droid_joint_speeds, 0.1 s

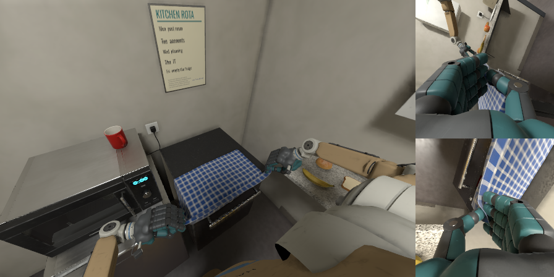R joints -20 68 77 99 -46 -60, 360 -661 130, 46 16 -88, 78 40 48, 0, tips 0 -13 180, 43 7 184, 14 7 184, -14 7 184, -43 7 184. L joints 20 -3 47 80 -99 -93, 368 -76 127, -33 -94 -7, -34 19 -92, 0, tips 0 16 180, 43 -4 183, 14 -4 183, -14 -4 183, -43 -3 183. Torso joints 739. Head -31 39. Camera 89 -51 798, 66 -40 -63, -52 -85 0

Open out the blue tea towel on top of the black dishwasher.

[-0.18, -0.24, -0.14, 0.27, 0.30, -0.50, 1.00, 0.000, 0.000, 0.000, 0.000, 0.000, 0.000, 0.000, 0.000, 0.000, 0.000, 0.000, 0.000, 0.000, 0.000, 0.000, 0.05, -0.02, -0.58, -0.04, 0.11, -0.73, 1.00, 0.000, 0.000, 0.000, 0.000, 0.000, 0.000, 0.000, 0.000, 0.000, 0.000, 0.000, 0.000, 0.000, 0.000, 0.000, 0.000, 0.00, 0.00]
